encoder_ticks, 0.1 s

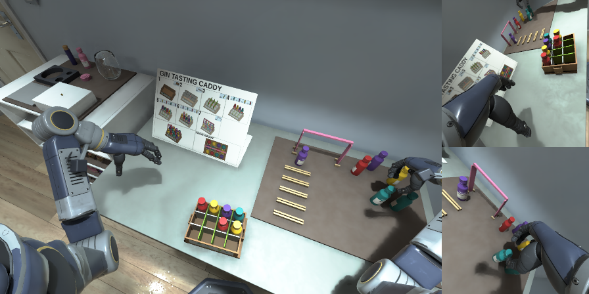R joints 48 34 -3 81 27 -86 -39, 487 -492 148, 0 1 -100, 100 -1 0, 38, tips 14 21 124, 23 73 125, 7 73 126, -10 40 66, -22 40 59. L joints 43 29 -13 97 50 -115 -65, 428 299 183, 0 0 -100, -50 87 0, 96, tips 15 12 123, 21 -106 124, 4 -106 125, -13 -107 122, -28 -104 102. Torso joints 634. Base. Camera 109 9 710, 63 8 -78, 12 -99 0
2589,2432,2017,2965,2354,1066,1602,38,14,21,124,23,73,125,7,73,126,-10,40,66,-22,40,59,2538,2379,1896,3148,2613,734,1306,96,15,12,123,21,-106,124,4,-106,125,-13,-107,122,-28,-104,102,634,0,0,2048

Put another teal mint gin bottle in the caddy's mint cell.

2591,2424,2019,2930,2351,1108,1581,37,15,20,124,23,74,125,7,73,126,-10,40,66,-22,40,59,2538,2379,1896,3148,2613,734,1306,96,15,12,123,21,-106,124,4,-106,125,-13,-107,122,-28,-104,102,634,0,0,2048
